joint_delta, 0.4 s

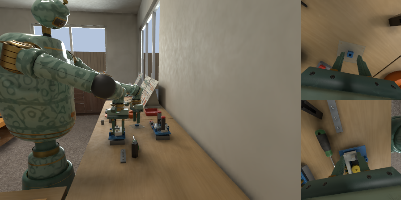R joints 78 12 -101 97 102 -99 27, 383 -14 855, -1 -8 -100, -100 -5 2, 36. L joints 55 41 -65 87 92 -101 -80, 490 261 824, 0 0 -100, -47 88 0, 39. Torso joints 353. Base. Camera 455 -958 1216, 11 97 -20, 99 -11 1

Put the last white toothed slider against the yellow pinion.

R485497497484482510487489 B500500500
